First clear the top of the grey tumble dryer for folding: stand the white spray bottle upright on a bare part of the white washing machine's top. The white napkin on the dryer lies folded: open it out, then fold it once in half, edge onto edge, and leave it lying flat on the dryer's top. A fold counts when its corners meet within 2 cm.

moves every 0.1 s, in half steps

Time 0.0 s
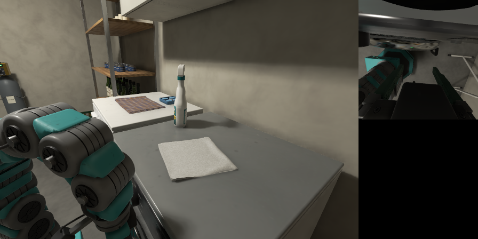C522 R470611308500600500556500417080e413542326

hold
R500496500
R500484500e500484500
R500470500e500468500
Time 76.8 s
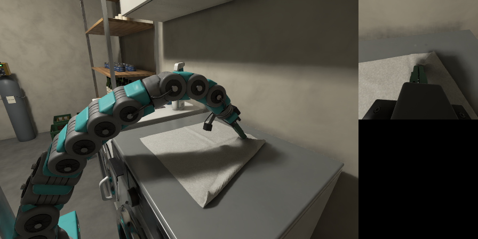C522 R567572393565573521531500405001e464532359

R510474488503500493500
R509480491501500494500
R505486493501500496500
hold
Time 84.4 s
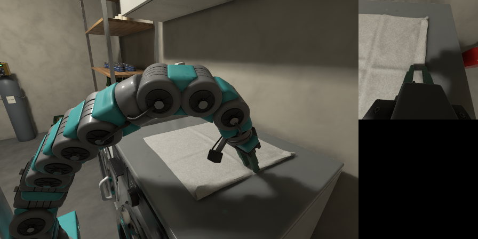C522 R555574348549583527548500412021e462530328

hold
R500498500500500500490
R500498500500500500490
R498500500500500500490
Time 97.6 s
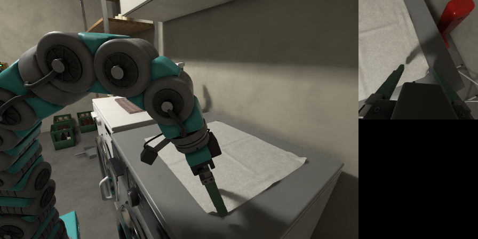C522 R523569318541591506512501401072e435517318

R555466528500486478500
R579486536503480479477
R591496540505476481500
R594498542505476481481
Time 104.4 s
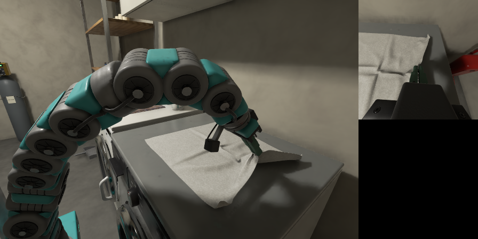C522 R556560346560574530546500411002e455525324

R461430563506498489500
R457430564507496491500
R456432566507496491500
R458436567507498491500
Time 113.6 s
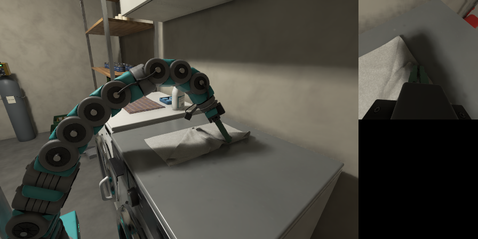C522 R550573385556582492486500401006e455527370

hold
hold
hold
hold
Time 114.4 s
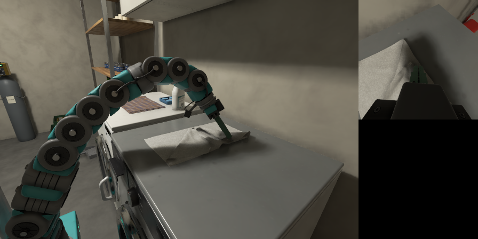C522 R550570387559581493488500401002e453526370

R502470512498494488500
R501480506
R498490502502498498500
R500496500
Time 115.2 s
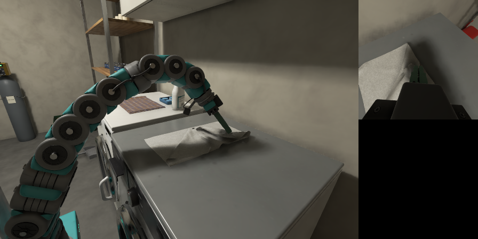C522 R550565390563577495492500400002e451525371

R498460541500484486500
R497452557499480482500
R496454565501480482500
R500464575501480484500
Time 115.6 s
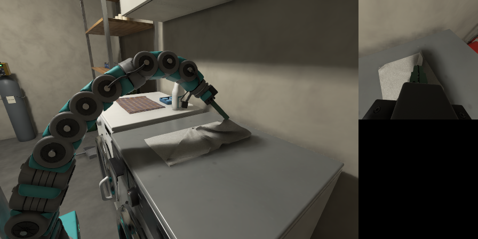C522 R550555403573569504506500400002e447524373

R503478581502480488500
R505502582501480494500
R505518580502480498500
R508538574501482504500
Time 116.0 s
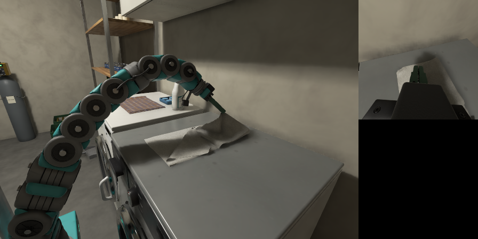C522 R551556419574566514519500402002e449527380

R506552564499482508500
R506552548497484509500
R501538534499488508500
R501524518499492506500
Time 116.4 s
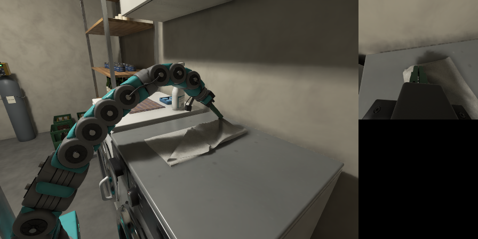C522 R552567432567571521530500405002e456533384

R503510504
hold
R500498498
hold
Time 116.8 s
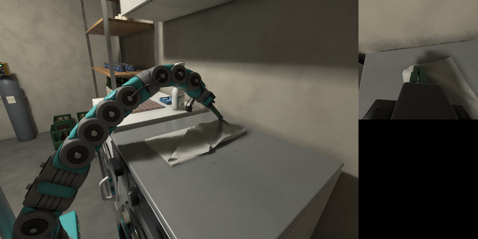C522 R553568432566572521531500405002e457533384

hold
hold
R498504511500498502500
R494512523500494502500
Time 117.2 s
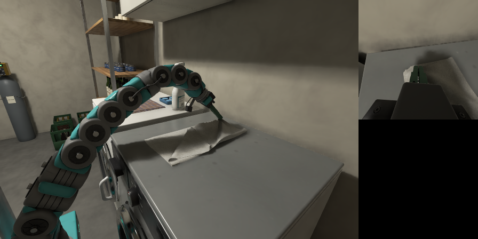C522 R552569434565572522532500405002e457534385

R492518528500492502500
R491516522501494504500
R494510513501496504500
hold
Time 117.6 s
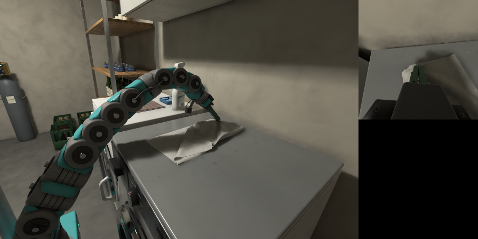C522 R551572438563574524536500407002e458536387

R500498498500500500500
hold
hold
hold
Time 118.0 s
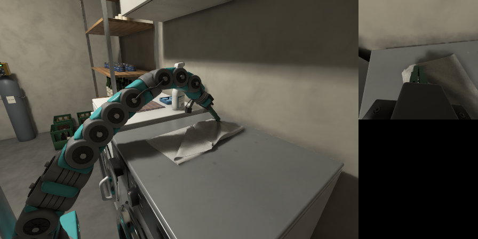C522 R551572438563574524536500407002e458536387

hold
R500498498500500500516
hold
hold
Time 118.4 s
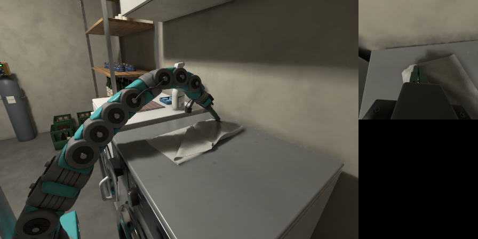C522 R551572438563574524536500407002e459536387

hold
hold
hold
R497488496
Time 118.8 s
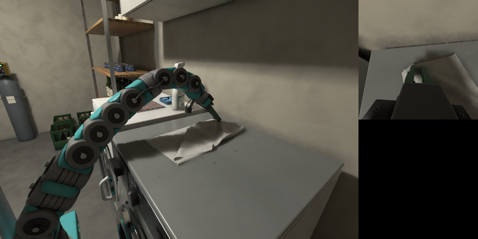C522 R551572438563574524536500407018e459536387

R494462491502500498500
R491446481503498493500
R482446462503494491500
R473454448504492489503
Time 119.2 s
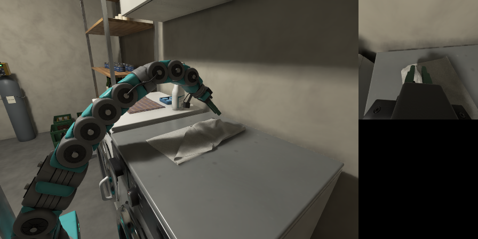C522 R548562433566570527538500408018e454531383

R473474431503484493500
R475488419500472500500
R480496410496468503500
R480502410496466503505
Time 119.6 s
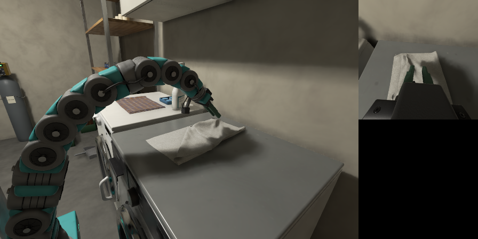C522 R543560415560569540556499417023e446522363

R478498412496466503500
R478500410497468505500
R480502410497468505500
R479500408497466505503
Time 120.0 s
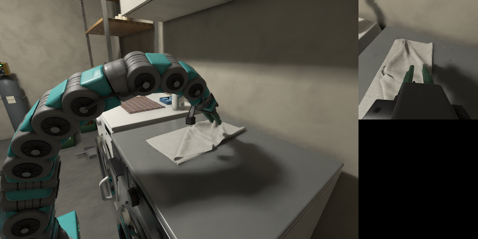C522 R538560396547570553575499434026e448522341

R478498410497466505500
R478498412496468503500
R482498426496474503500
R487498441496480503500
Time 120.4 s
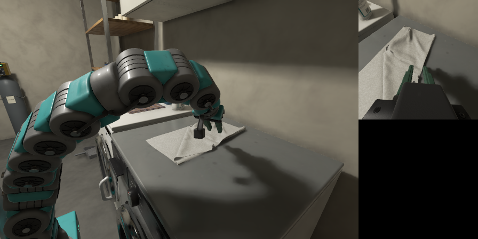C522 R534560379534571561588500452026e452525326

R492500465498488502500
R496500486
hold
R498498498498500500500
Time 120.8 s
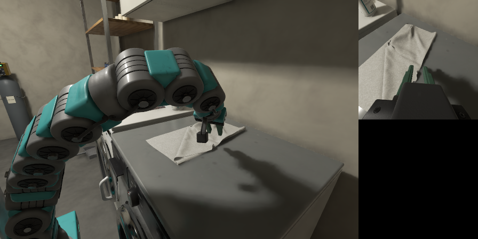C522 R533560376531572562590500456026e454526324

R500498498
hold
hold
hold
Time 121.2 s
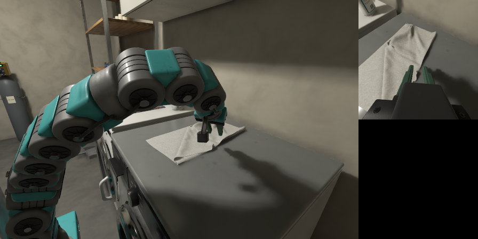C522 R533560376531572562590500456026e454526324

R496498501
R496498501
R496496501
hold
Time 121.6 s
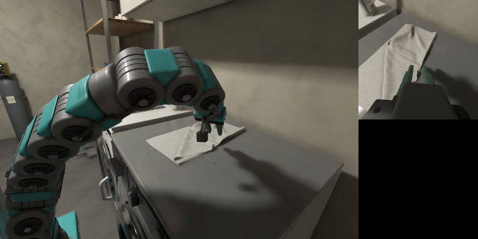C522 R533560376531572562590500456026e454526324

hold
R496508501498492500500
R494518503496482501500
R494526503496476503500
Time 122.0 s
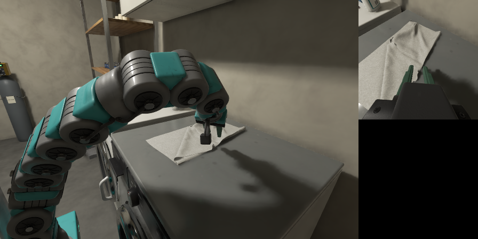C522 R532562376526573563592500462026e457528325

R492528503494474503500
R492528503494478501500
R493528505496482501500
R494524501498490500500
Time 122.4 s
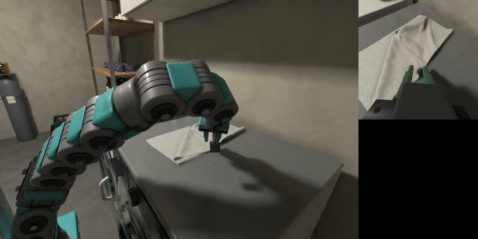C522 R531569377514576564598500479026e463532327

R498526500
R498514498
R498504498
hold
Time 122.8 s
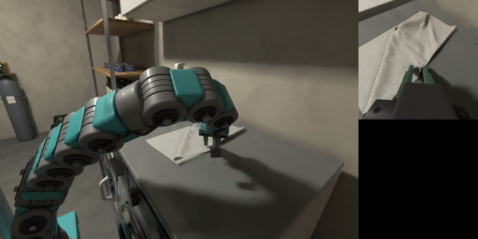C522 R531572377514576563598500479026e463533326

hold
R498498500500500500494
hold
hold
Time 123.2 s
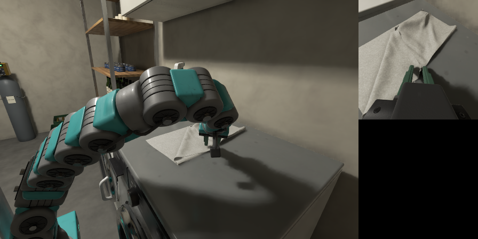C522 R531573377514576563598500479024e463533326

hold
R498498498500500500494
hold
R498498498500500500495
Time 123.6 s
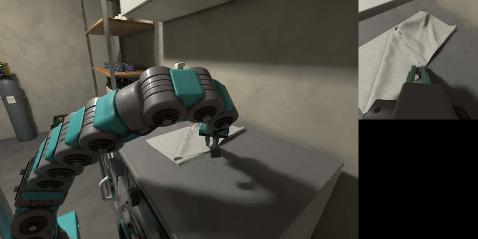C522 R531572377513576563598500479009e463533326

R498498500
R498498500500500500495
hold
hold
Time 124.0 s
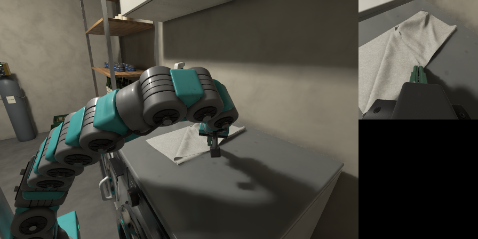C522 R531573377513576563598500479002e464533326

hold
hold
hold
R492482499506500497500
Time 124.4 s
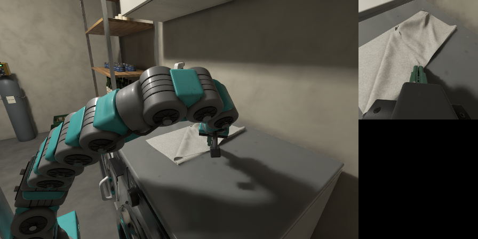C522 R531572377513576564598500479002e464533326

R486466500512500496500
R484462501514500498500
R488470502514500498500
R492482501
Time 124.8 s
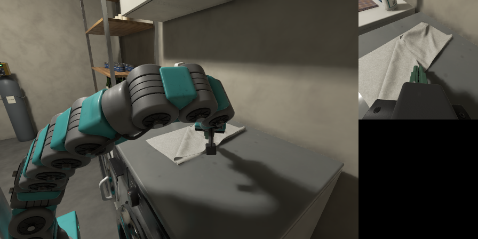C522 R528565377515569571598500479002e460532322

hold
hold
hold
R498496500
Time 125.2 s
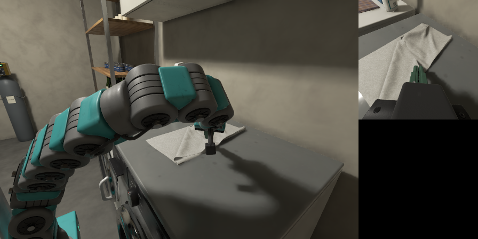C522 R528565377515569571598500479002e460532321

hold
hold
hold
hold
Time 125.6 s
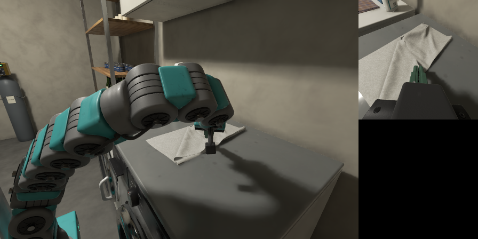C522 R528565377515569571598500479002e460532321

hold
hold
R474480504506500499500
R449462510510500498500
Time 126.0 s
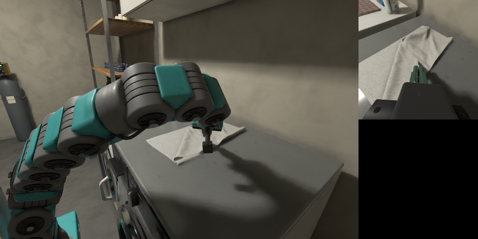C522 R525562378516567572598500479002e458531320

R429448513508500499500
R424448516506498499500
R416452518502498500500
R415462516496500503500
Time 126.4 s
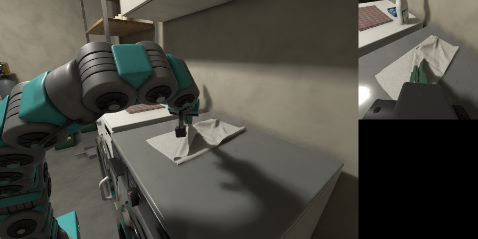C522 R510553382517565574598499479002e442524315

R416490518486500504500
R418518519477498506500
R424536516469498507500
R433548515467498509500
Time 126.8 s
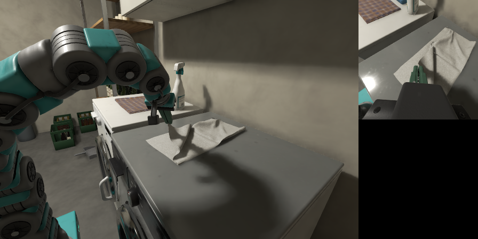C522 R491557386514578561598499479002e429517319

R439554512467500509500
R443556511467500509500e463480561
R455544507473498506500e473486557
R468534505479498505500e482494541
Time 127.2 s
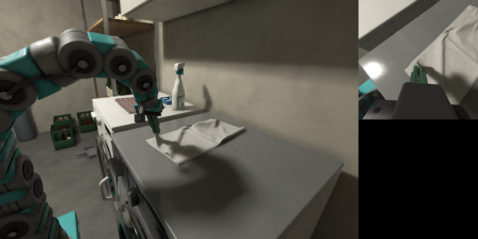C522 R481568389510590543598500479002e421513331

R482520503488500504500
R492506501
R498500500
hold
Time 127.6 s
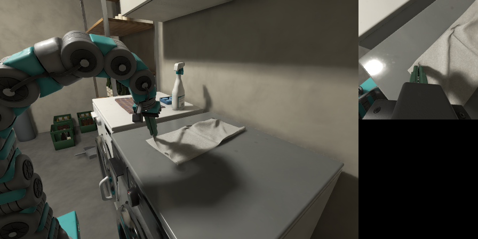C522 R479569389508591540598500479002e420513334

hold
hold
hold
hold
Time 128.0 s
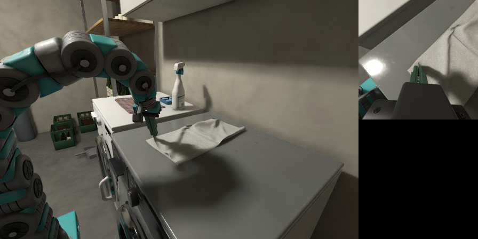C522 R479569389508591540598500479002e420513334

R502500498
hold
hold
hold
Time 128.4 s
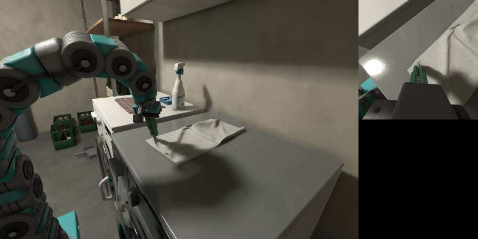C522 R479570389508591540598500479002e420513334

R492508501496500501500
R482516501492500501500
R480518501490500502500
R482514499490500502500
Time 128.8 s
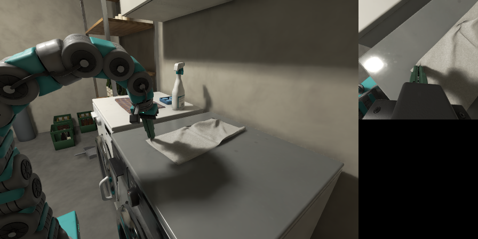C522 R476573390508594534598500479002e418512336

R488508500
hold
hold
hold
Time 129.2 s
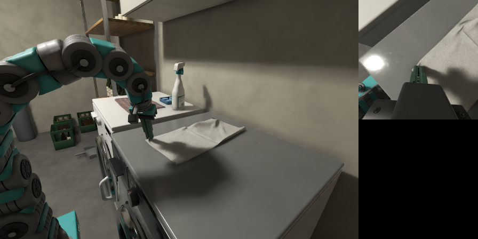C522 R475574390507594533598500479002e417512338

hold
R500500498500500500514
hold
R500500500
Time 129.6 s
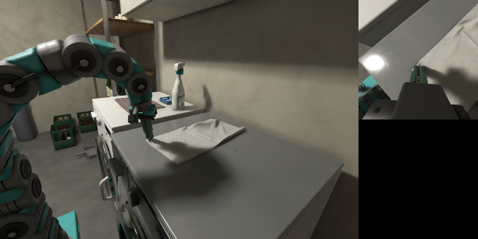C522 R475574390507594533598500479002e417512338

hold
hold
hold
R494498499
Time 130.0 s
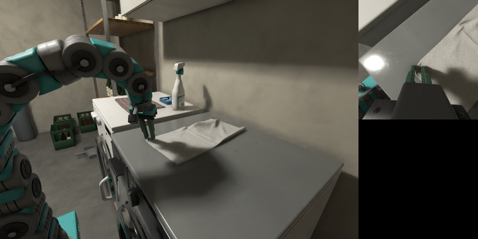C522 R474574390507594533598500479016e417512338

R478496501
R468482505
R474456504504502499500
R491440506512506498500
